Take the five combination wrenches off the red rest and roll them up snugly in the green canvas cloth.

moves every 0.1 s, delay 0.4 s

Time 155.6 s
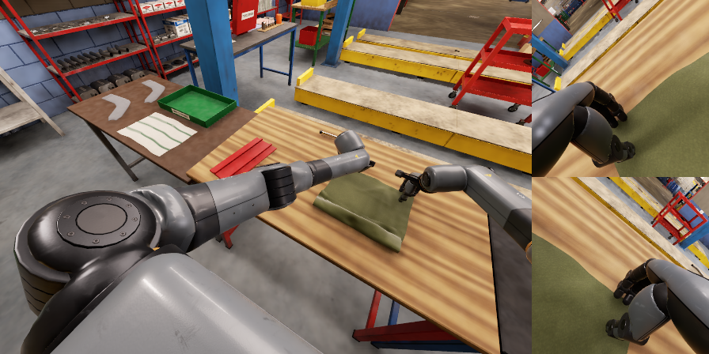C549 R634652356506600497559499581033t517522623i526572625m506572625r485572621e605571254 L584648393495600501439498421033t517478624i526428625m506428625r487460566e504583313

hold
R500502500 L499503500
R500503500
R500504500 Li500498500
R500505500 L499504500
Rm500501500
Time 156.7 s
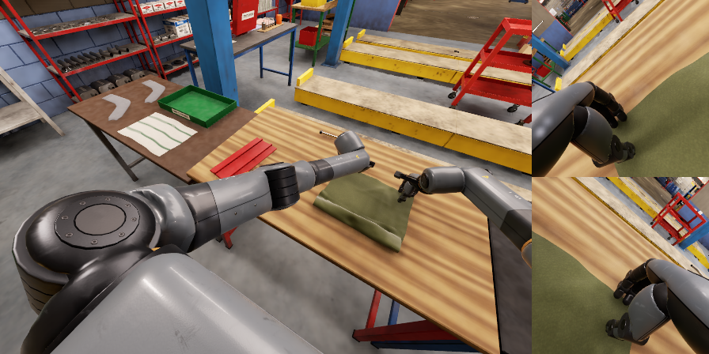C549 R635653357507600498559498580033t517522623i526571624m506572624r485572621e605572255 L585648393496600501439498421033t517478624i526428624m506428624r487460566e506582313

Ri500501501
Rm500501501 Lm500498501
hold
R500506501500500500500
R500506500500500499500 L499506500500500500500
R500506500500499499500 Li500497501m500498500
L499506500500499500500i500497501
R500506500500500500500
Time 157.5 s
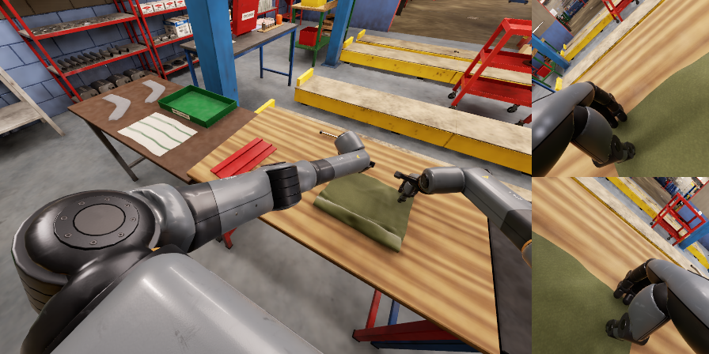C549 R635653357507600498559498580034t517522623i526572625m506572625r485572621e605572255 L585648393496600502439499421033t517478624i526429625m506428625r487460566e506581313

hold
hold
R501507500 L499507500
Li500496501
Ri500502500 Li500496500m500500501
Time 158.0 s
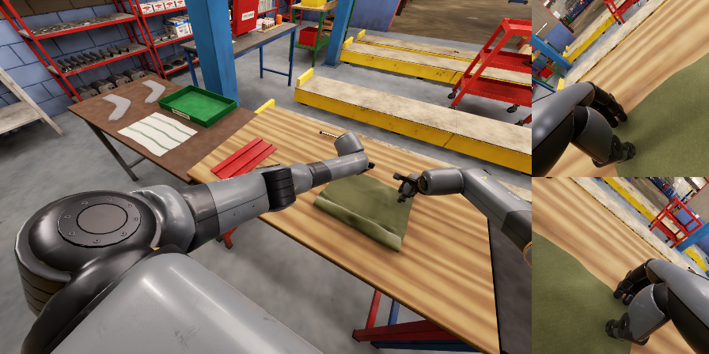C549 R635653357509600500559495581033t517522623i526572625m506572625r485572621e606572255 L585648393497600503440501420034t517478624i526428625m506427624r487460566e504584313

hold
Rm500502500
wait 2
R500506500t500504500i500497500m500496500r500496500 Lt500495500i500503500m500505500
R499506499i500496500r500495500 L498507498499500500500i500504500
R498507497t500504500m500496500r500495500 L497507497t500494500i500504500m500505500
R498507496t501505500i500495500m500496500r500495500 L496507496t500495500i500504500m500505500
R498506496m500496500r500495500 L496507496t500496500i500504500m500505500
R498507496t500504500i500495500m500496500r500495500 L496507497t500496500i500504500m500505500
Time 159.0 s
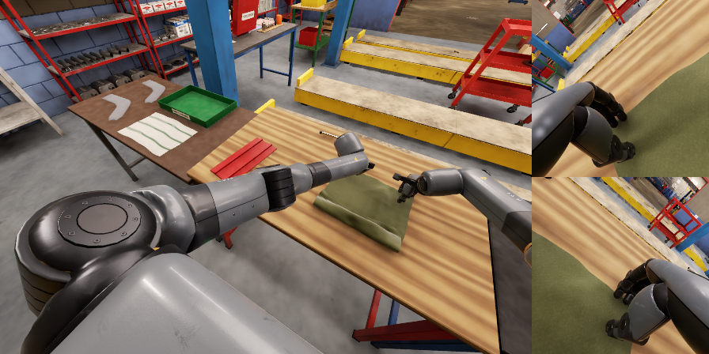C549 R635653357509600500559495580033t517522623i526572625m506572624r485571621e606572255 L585648393497600503440501420033t517478624i526428625m506428625r487460566e504584313

R498507496t500503500i500495500m500496500r500495500 L496507497t500496500i500504500m500505500
R498507495t500504500i500495500m500496500r500495500 L496507497t500496500i500504500m500505500
R498507495t500503500i500495500m500496500r500495500 L496507497t500496500i500504500m500505500
Rt500503500i500495500m500496500r500495500 Lt500496500i500504500m500505500
Rt500503500i499495500m500495500r500495500 Lt500497500i500504500m500505500
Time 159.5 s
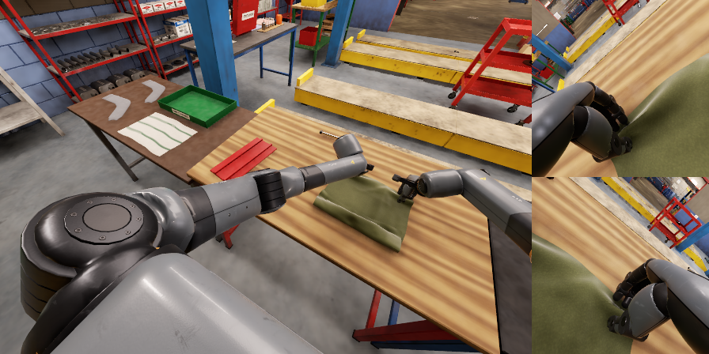C549 R633653355509600500559494580021t517528623i525566625m506565624r486563621e607571253 L584648391498600503439501420017t516469624i525434624m506436624r487460566e498588314

Rt500503500i499494500m500495500r500495500 Lt500496500i500504500m500505500
Rt500504500i499494500m500495500r500495500 Lt500496500i500504500m500505500
Rt500504500i499494499m500495500r500495500 Lt500495500i500504500m500505500
Rt500504500i499493499m500495500r500495500 Lt500494500i500504500m500505500
Rt500505500m500495500 Li500505500m500503500
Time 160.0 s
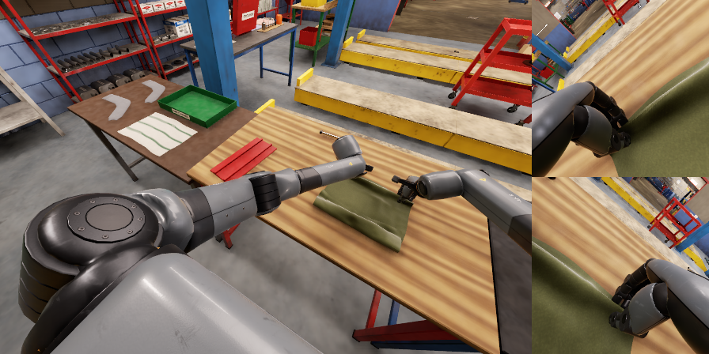C549 R633653354509600500559494580009t517533623i525560625m506559624r487555621e608570251 L583648390498600503440501420005t516463624i525440624m506444624r487460566e496590315

Rt500505500i500495499m500495500 Lt500498499i499505500m500500499
Rt500503500m500498500 Li499506499m500500499
Rt501507498m500498499 Lt500496498m500501499
Rt501512496i499492498m500496498 Lt501490498m500504499
Rt501513496 L498507500t501486496i500505498m500505498r500500497
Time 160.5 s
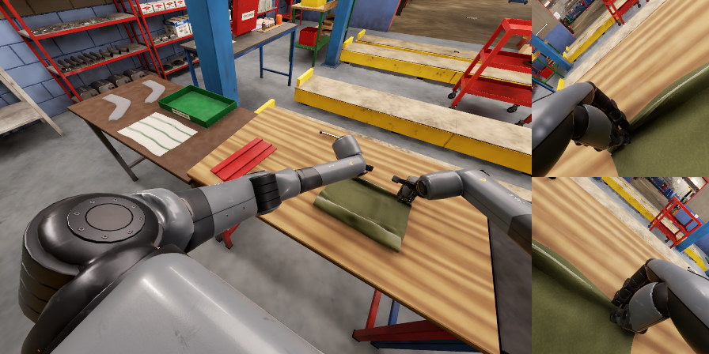C549 R633653354509600500559495580000t516537624i524552625m506551625r487548621e608571252 L583648390498600503440501420000t516461625i524444625m506448625r487460566e496590315

Lt502484496i500506498m500505498
Lr500500497
Rt502517494i499490496m500495497 Lt502481493i499509496m500508496r500500497
Rt503524490i499485494m500492496 Lt503473489i499514494m500512494r500500497
Rt503526489i499484493 Lt504471488i499515494m500513493r500500497
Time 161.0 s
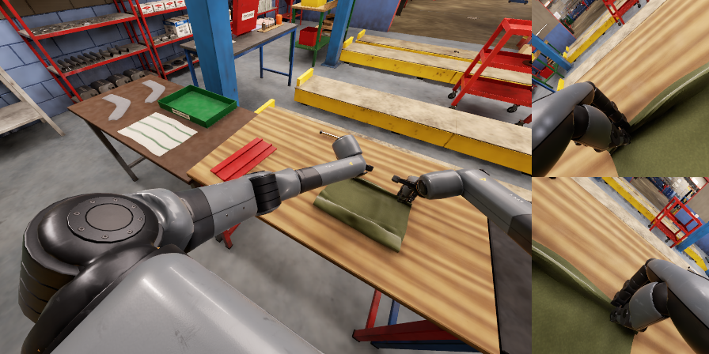C549 R633653354509600500559495581000t516538624i524552625m506550625r487547621e608570252 L583648390498600503440501420000t516461625i524446626m506448625r487460566e496590315

Lr500500497
hold
R502506499 L499505502r500499498
R502504499 L499503502
R501501499 L498500501500500501500r500499499
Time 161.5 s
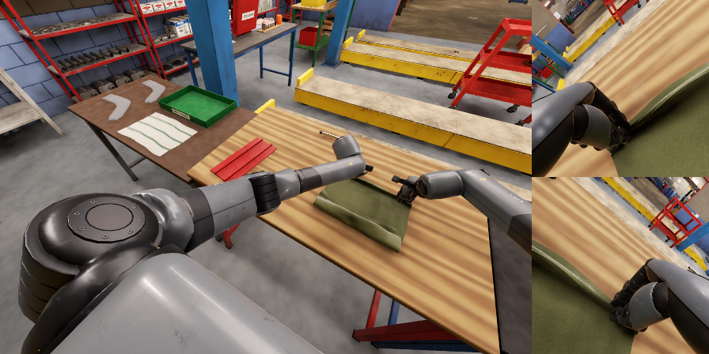C549 R633653354509600500559495581000t516538624i524552625m506550625r487547621e608570252 L583648390498600503440501420000t516460625i524445625m506448625r487460561e496590315

R501498499 L498497500r500499499
R500494498 L497493499r500499499
R498490496 L497491497r500499499
R497489495 L496490496r500499499
R497490496 L496492496
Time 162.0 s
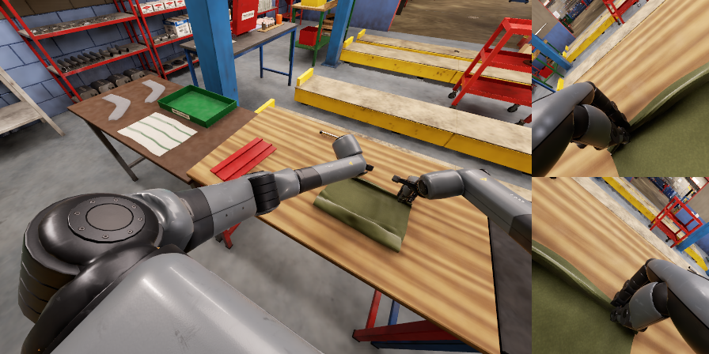C549 R632653354508600499559495581000t516538624i524552625m506550625r487547621e608570251 L582647389497600503440501420000t516460625i524445626m506448625r487459558e495591315

L498496498
R500499499
hold
hold
hold
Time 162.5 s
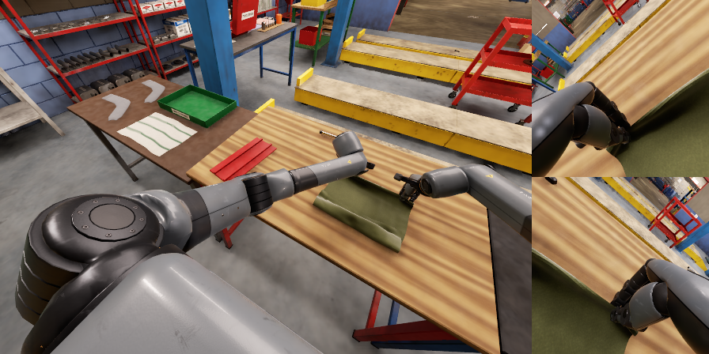C549 R631648352509600499559495581000t516538624i524552625m506550625r487547621e611567248 L581643388497600503440501420000t516460625i524445626m506448625r486457556e491593315

R500497498 L498496499
R499493497 L497492498
R498489496 L496489496
R496486493 L495486494e488502505
R495482491 L494483492e485502506
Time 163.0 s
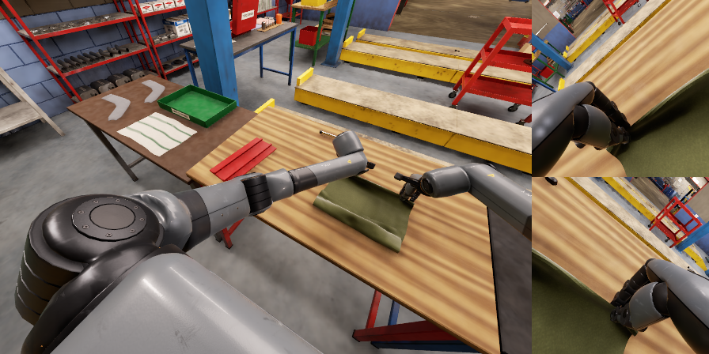C549 R631648352509600499559496581000t516538624i524552625m506550625r487547621e611567248 L581643388497600503440500420000t516460625i524445626m506448625r486457556e491593315

R493480489 L492481490e486503504
R492481487 L491481488
R491482486499500500500 L490483487499500500500
R490484485 L490484486
R490485484499500501500 L489485486499500501500
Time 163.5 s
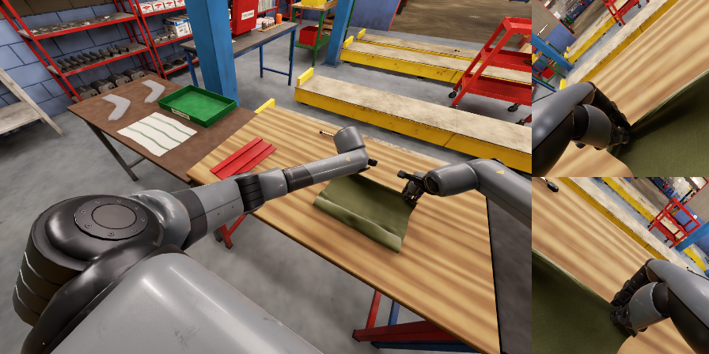C549 R629642349509600499559495581000t516538624i524552625m506550625r487547621e614563244 L579636385497600503440501420000t516460625i524445626m506448625r486457556e486595317

R489486484498500501500 L488486485498500502500
R488487483498500501500 L488487484
R487490483498500501500 L487490484498500502500
R487492482498500502500 L487492483
R487493481497500502500 L486494482498501502500
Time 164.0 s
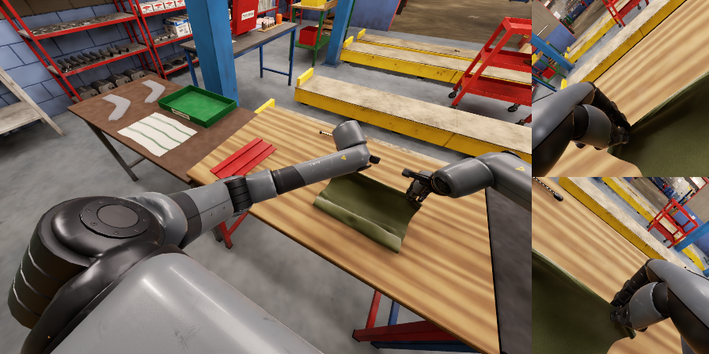C549 R624633341508600499559496581000t516538624i524552625m506550625r487547621e619557237 L574627378497600502440500420000t516460625i524445626m506448625r486457556e478598317

R487494480497500502500 L486496481497501502500
R487496480498500502500 L486497481497500502500
R487498481497500502500 L486497481497500502500
R487499480497500502500 L486499481497500502500e489505498
R486500480497500502500 L485501482497500503500e486502501
